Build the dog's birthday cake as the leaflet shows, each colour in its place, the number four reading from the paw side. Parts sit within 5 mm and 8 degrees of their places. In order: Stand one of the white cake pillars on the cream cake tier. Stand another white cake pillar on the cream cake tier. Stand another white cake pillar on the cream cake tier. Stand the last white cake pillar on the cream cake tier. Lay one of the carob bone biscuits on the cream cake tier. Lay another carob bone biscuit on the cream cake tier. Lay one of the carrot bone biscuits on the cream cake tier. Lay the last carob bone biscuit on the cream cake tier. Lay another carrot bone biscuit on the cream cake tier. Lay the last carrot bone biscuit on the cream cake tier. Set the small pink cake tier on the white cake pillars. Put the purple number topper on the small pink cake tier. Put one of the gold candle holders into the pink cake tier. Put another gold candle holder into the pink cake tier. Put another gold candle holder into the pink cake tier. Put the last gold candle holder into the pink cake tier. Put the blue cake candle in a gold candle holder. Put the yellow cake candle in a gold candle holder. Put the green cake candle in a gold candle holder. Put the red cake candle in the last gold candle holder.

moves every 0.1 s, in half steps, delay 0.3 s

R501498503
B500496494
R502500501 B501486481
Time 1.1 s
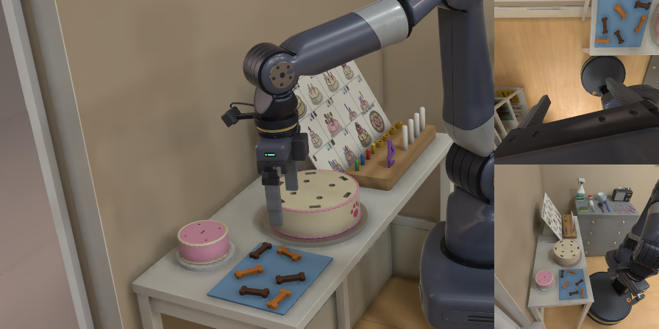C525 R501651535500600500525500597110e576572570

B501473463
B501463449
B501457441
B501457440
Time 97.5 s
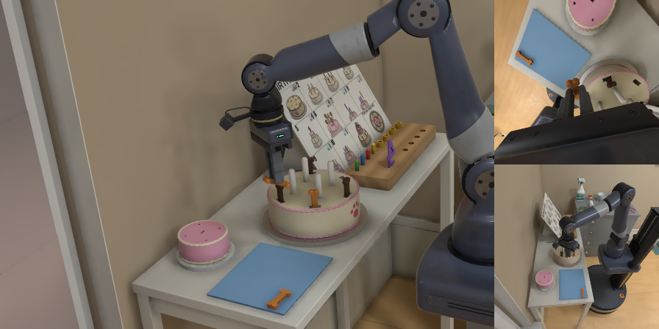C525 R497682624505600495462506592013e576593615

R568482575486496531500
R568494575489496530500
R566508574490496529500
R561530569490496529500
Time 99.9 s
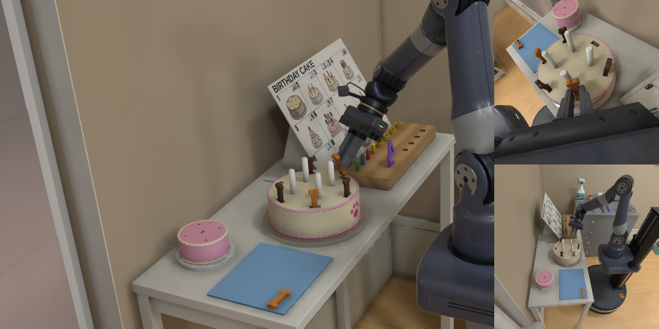C525 R534695666443576468451500587013e594592630

hold
R503506499
R503512499
R501512498
R499508497
R498504499
R498504499499498502500
R502504501494498512500
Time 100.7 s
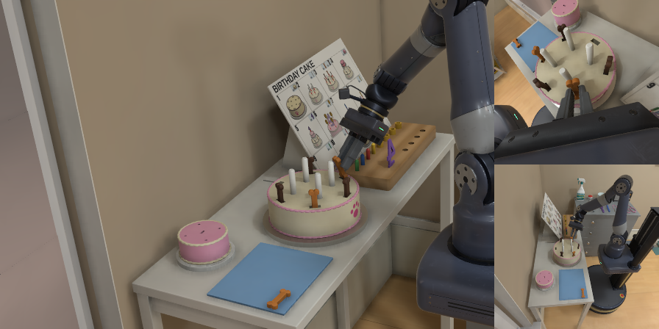C525 R534697666443576468451500587013e593592631

R506506501486500522500
R509508505484500528500
R508510506484500528500
R507510504486502524500
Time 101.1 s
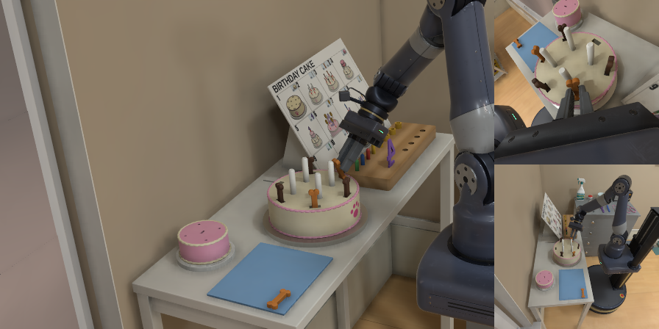C525 R534698665440573466450500587013e593593634

R505510503490502520500
R504508502493500514500
R502506501
R501502498499500502500
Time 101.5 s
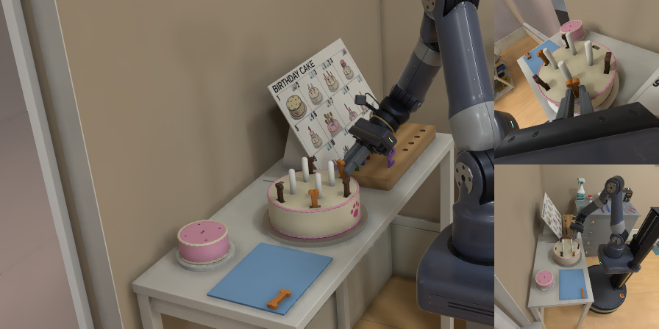C525 R536700666427555459451500587013e592597646

R501500498
hold
hold
R500500500500500500508
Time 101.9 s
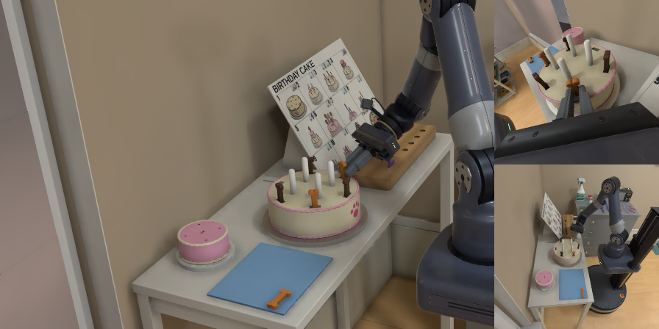C525 R536702667424549457451500587013e592600651

hold
hold
hold
hold
hold
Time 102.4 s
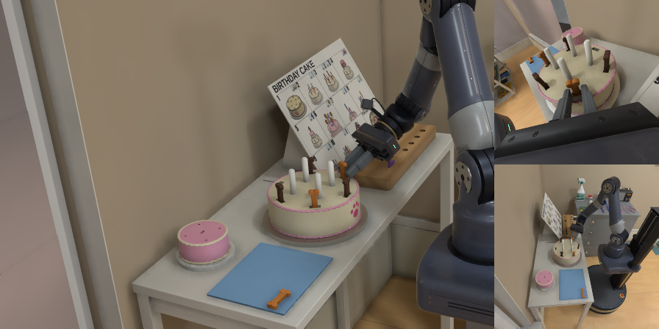C525 R536702667424549457451500587021e592600651

R518488509
R536478518498500499500
R545468514489504495500
R544462498481508488500
R538462465473512482500
R529468438466516478500
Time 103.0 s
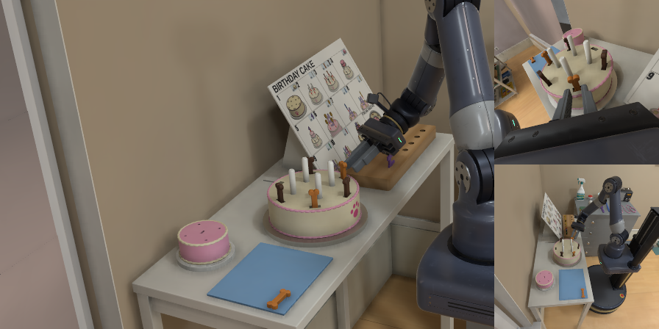C525 R541698669424549457452502587021e595599650

R516478420462518474500
R503488410456520471500
R492494409455520470500
R484498416457520469500
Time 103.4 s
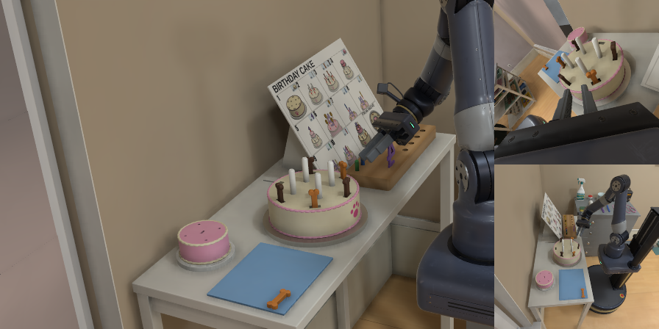C525 R548692662426549455461523589021e599594640

R479502422458520468500
R476504423458520468500
R472506427458522468500
R468506430458522468500
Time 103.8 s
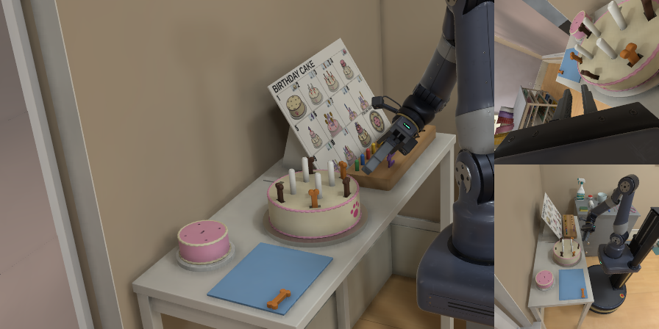C525 R546690641430550449487561578021e600591627

R468506435458520468500
R465508435459520466500
R462510438462522465500
R461510440462522465500
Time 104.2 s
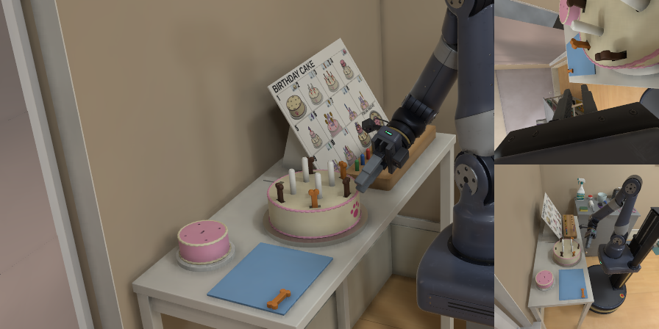C525 R539692625434550444516582555021e599590620

R458510441460522464500
R457512443460522464500
R455514443463522463500
R454514445464520464500
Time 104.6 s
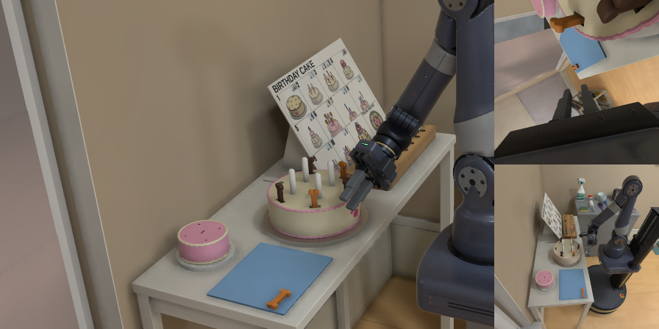C525 R531694611438550439546586523021e596590619

R450516443463520463500
R447518446464522461500
R445518445464522460500
R442520446465520462500
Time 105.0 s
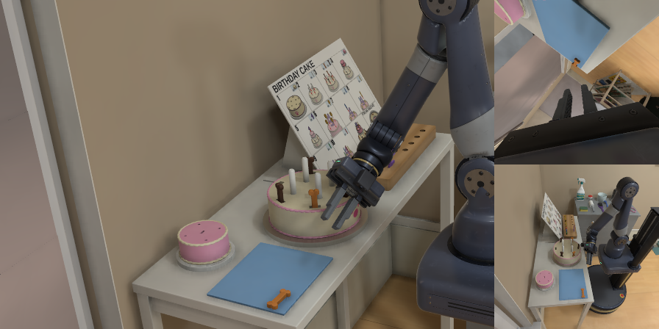C525 R521697598442549435570571491021e587591620

R436526445466520460500
R434532444466520460500
R437538448468520461500
R439544456471518465500
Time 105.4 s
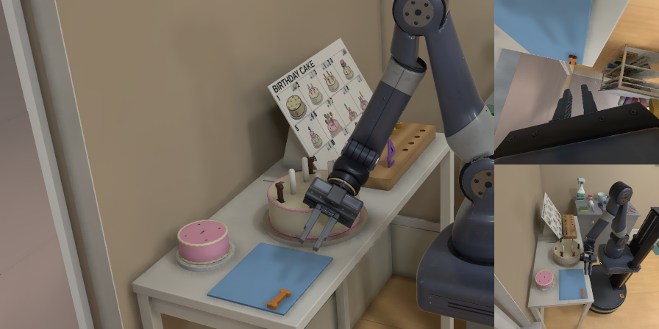C525 R510701588445548431582546466021e573595619

R455542470478512473500
R474536485486508484500
R490524497495504493500
R497516501499502497500
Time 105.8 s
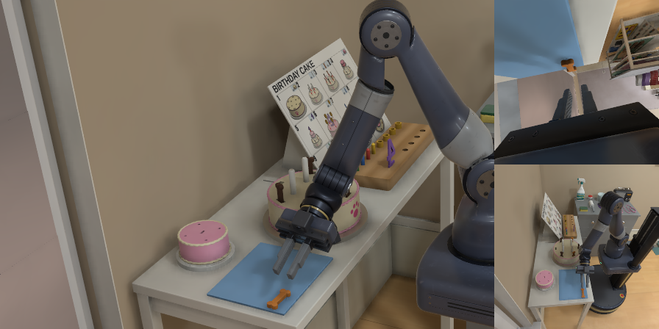C525 R495711575450546427584507446021e556603615

hold
hold
hold
hold
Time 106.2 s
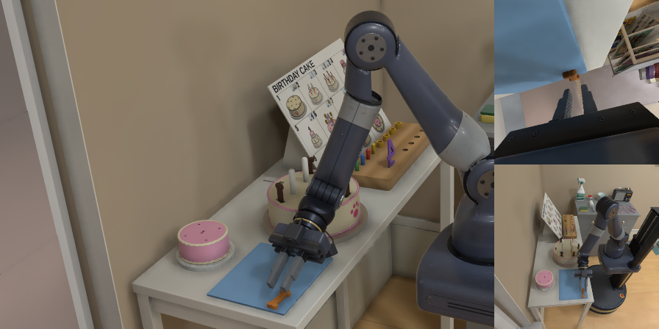C525 R493715574450546426583500444021e548608615

hold
R504498502
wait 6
R500510500499500502500
R500520500
R502518501
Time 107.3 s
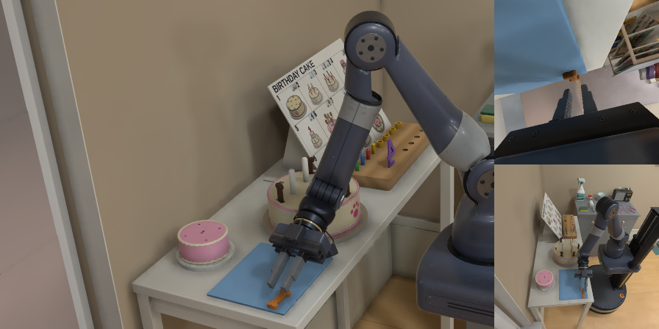C525 R493715574450546426583500444021e548608615

R502512501
R502508501
R502506501500500500491
hold
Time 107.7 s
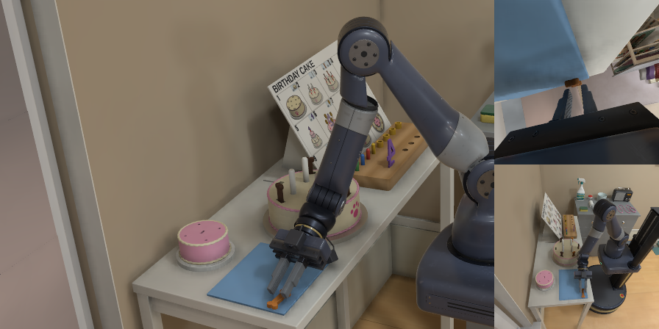C525 R493719574450545426583500444021e545611615

R502500501
R502500501
hold
hold
